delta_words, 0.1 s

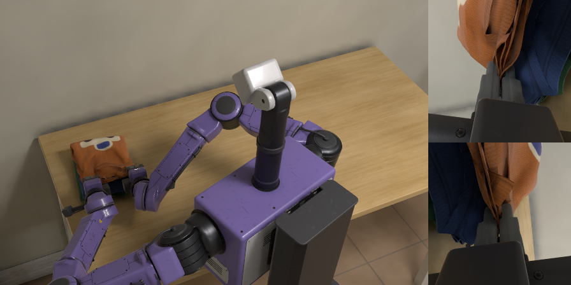R -216 1404 1288, -33 41 85, -15 -91 38, 7. L -341 1403 1240, -33 41 85, 15 91 -38, 6. Base. Camera 1466, 2 70 71, 100 -3 0

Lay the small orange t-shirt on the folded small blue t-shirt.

R right 2 down 1 near 5 close 3 L right 2 down 1 near 5 tipaway 0 close 2 B500500500
